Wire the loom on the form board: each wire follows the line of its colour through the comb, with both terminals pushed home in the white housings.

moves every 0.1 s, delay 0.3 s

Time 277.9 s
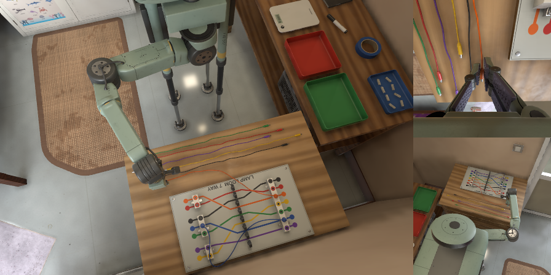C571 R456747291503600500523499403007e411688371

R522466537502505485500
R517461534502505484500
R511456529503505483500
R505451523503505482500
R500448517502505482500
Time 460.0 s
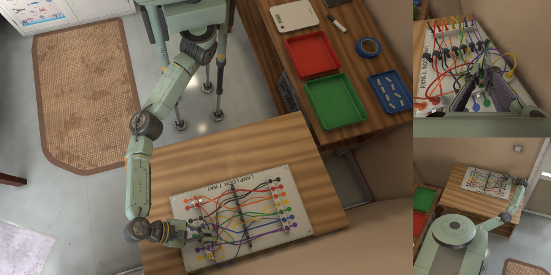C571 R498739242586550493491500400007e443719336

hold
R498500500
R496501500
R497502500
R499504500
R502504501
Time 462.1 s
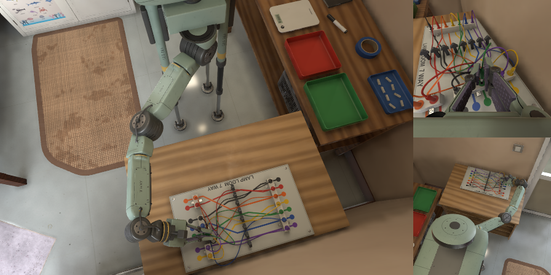C571 R498739242586550493491500400007e443719336

R500506500
R500507500
R500505500
R500504500
R500503500
hold
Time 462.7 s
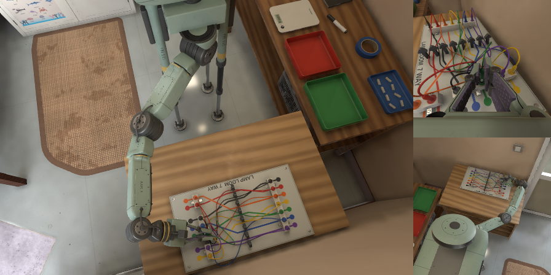C571 R498741242586550493491500400007e443720336

hold
R499503500
R497504501
R497504501
R497505500
hold
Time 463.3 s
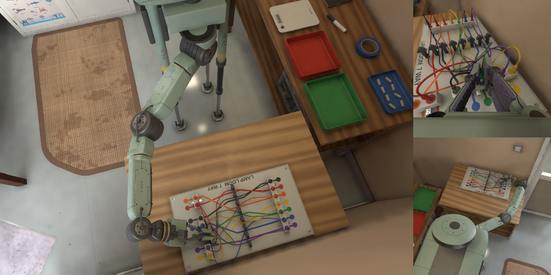C571 R498742242586550493491500400007e443720336

R497505500500500501500
hold
hold
R494504500
R492503500
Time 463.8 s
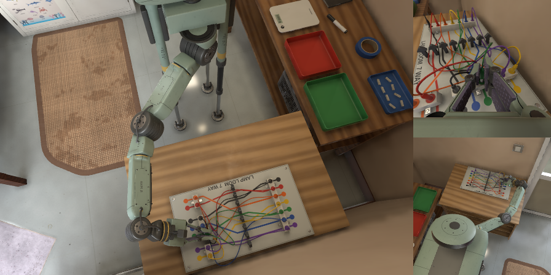C571 R498742242587549492492499400007e443721336

R491502500
R490502500
R491502500
R492503501
R493503501
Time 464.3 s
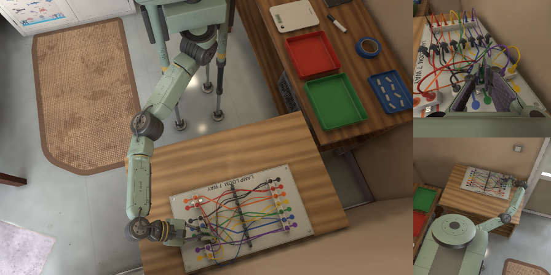C571 R496742242587549492492499400008e443720336

hold
R498502500
R500502500
R500503501
R500506501
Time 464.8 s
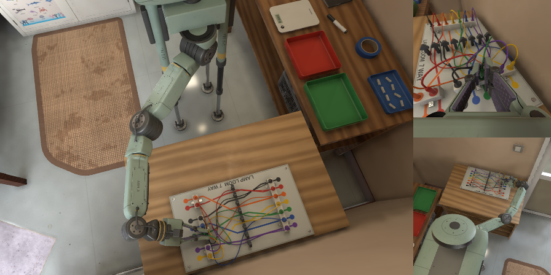C571 R494741242587549492491499400008e442720337

hold
hold
hold
R500508500
R500511500
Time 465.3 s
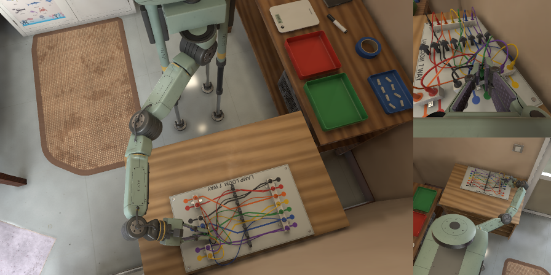C571 R494741242587549492491499400008e442720337

R500513500
R500515500
R500516500
R500515500
R500513500
hold
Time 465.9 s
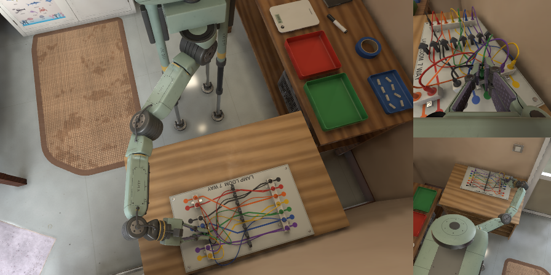C571 R494743242587549492491499400008e442721337

hold
R500508500
R500503500
R500500500
R500498500
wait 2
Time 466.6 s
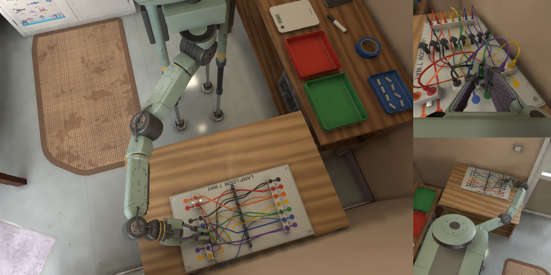C571 R494743242587549492491499400008e442721337

R500498500500500500510
R500498500500500500506
hold
hold
R497497501
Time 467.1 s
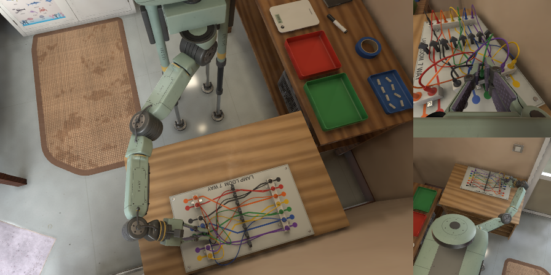C571 R495742242586550492491500400012e442720337

R492491501
R488486501
R487485501
R490488501
R495494501
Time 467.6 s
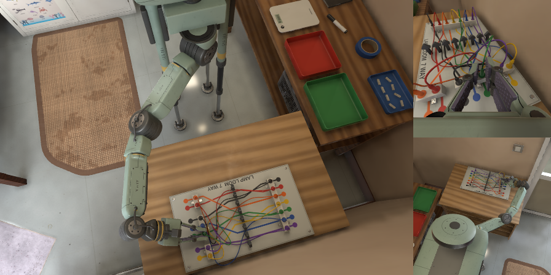C571 R491739242586550492491500400014e441718337

hold
hold
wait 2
R496488500500500500540
R491474501500500500540
R486465507500500500540
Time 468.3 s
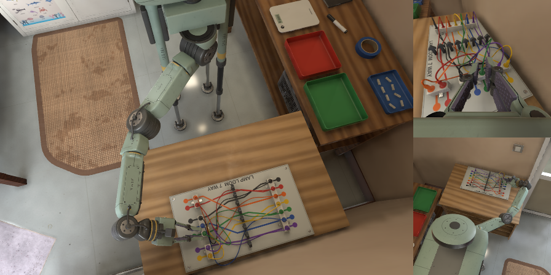C571 R489736243586550492491500400014e441716337

R482463514500500500539
R478466521
R477471527
R478475528e473493523
R480479527e477494520
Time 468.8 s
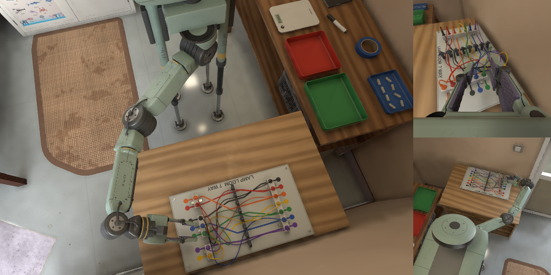C571 R482720247586550492491500400042e434709341

R484485521
R489490514
R495495507
hold
R500500500
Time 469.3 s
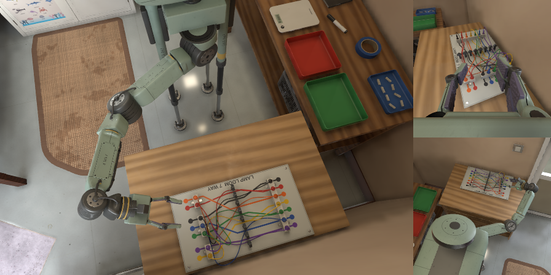C571 R472710259586551492491500400060e424708350

hold
hold
hold
hold
hold
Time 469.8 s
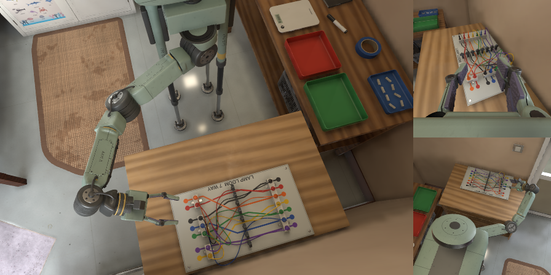C571 R471708261586550492491500400060e423707351

hold
hold
hold
hold
hold
